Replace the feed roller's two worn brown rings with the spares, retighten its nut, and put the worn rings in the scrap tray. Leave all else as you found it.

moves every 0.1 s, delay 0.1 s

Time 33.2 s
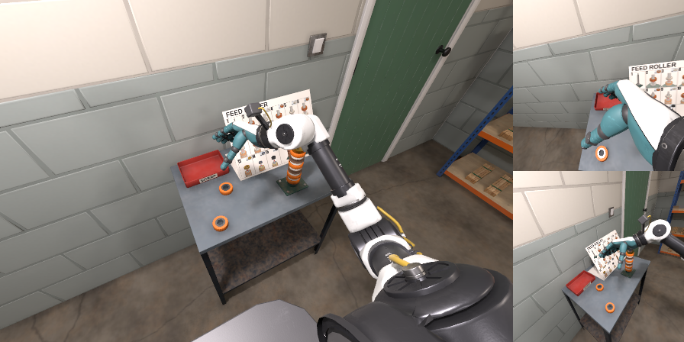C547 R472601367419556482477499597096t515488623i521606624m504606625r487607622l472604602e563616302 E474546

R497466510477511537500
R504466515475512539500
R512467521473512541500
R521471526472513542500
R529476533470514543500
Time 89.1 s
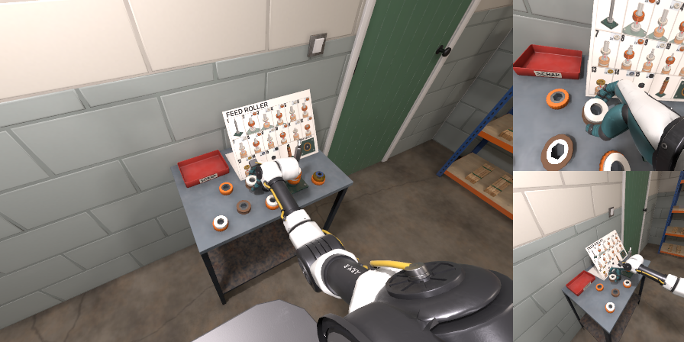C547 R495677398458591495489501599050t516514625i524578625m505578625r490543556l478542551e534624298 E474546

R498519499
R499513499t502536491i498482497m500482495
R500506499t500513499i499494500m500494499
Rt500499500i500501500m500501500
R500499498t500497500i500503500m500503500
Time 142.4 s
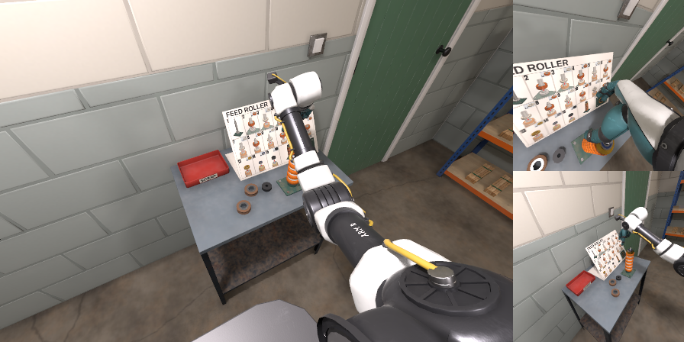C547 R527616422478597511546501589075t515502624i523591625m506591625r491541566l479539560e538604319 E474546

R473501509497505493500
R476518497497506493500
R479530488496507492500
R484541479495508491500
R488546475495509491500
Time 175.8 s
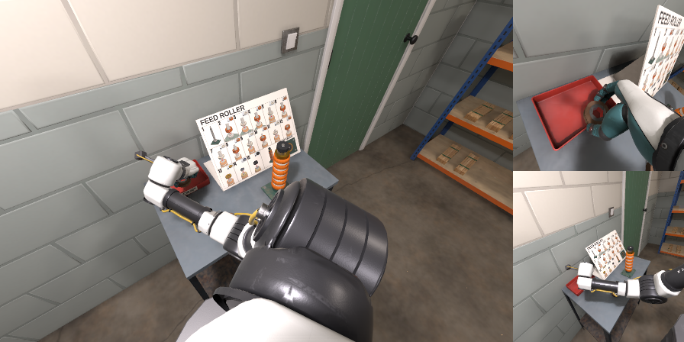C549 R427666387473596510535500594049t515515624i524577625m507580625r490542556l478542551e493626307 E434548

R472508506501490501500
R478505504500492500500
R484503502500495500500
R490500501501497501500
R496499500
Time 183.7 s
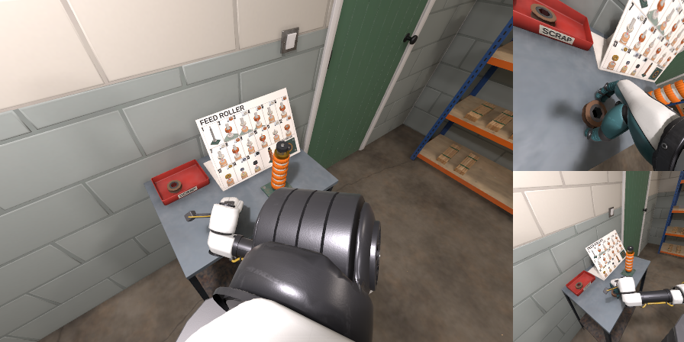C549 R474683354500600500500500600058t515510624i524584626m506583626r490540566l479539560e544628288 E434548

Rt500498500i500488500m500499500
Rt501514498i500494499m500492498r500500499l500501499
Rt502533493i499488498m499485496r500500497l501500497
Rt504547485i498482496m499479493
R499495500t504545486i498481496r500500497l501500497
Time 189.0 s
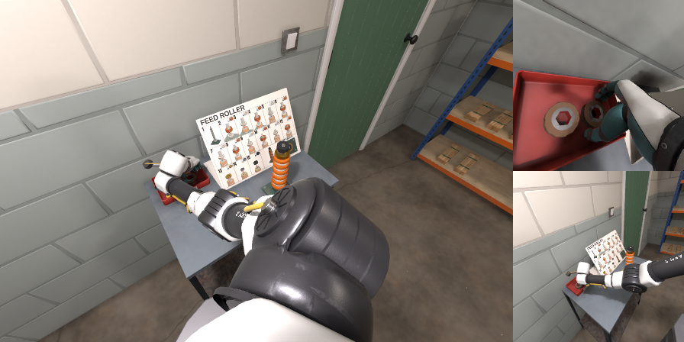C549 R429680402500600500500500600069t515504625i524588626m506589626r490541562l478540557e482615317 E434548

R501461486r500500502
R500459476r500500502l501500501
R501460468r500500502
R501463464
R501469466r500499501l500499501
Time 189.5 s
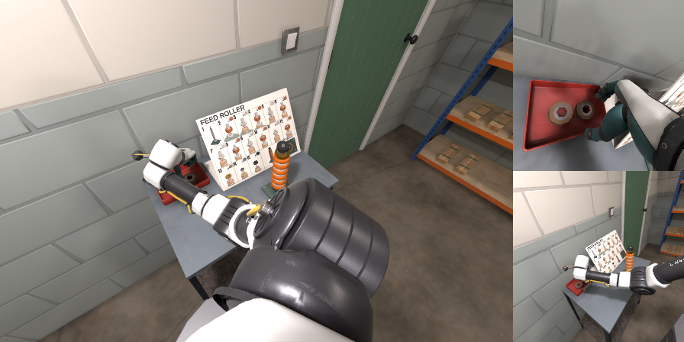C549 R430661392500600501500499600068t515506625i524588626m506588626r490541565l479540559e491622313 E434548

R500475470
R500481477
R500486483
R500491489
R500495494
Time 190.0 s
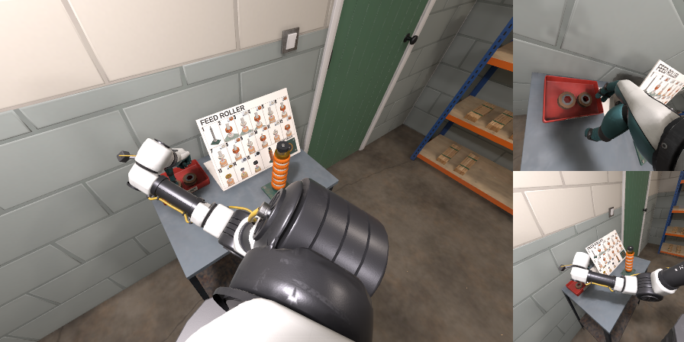C549 R430651380500600500500500600068t515506625i524588626m506588626r490540566l479539560e492625308 E434548

R500496497
hold
hold
hold
hold
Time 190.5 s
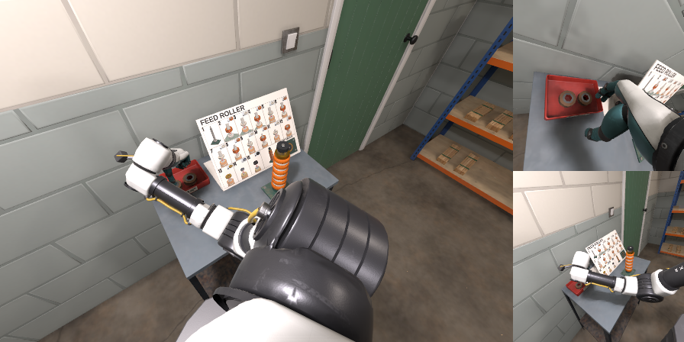C549 R430650380500600500500500600068t515506625i524588626m506588626r490540566l479539560e492625308 E434548

hold
hold
hold
hold
hold
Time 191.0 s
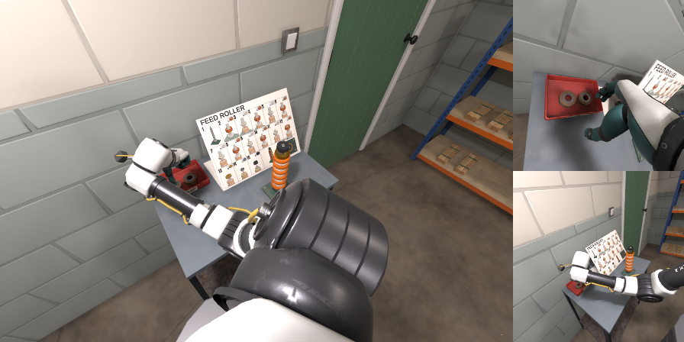C549 R430650380500600500500500600068t515506625i524588626m506588626r490540566l479539560e492625308 E434548

done
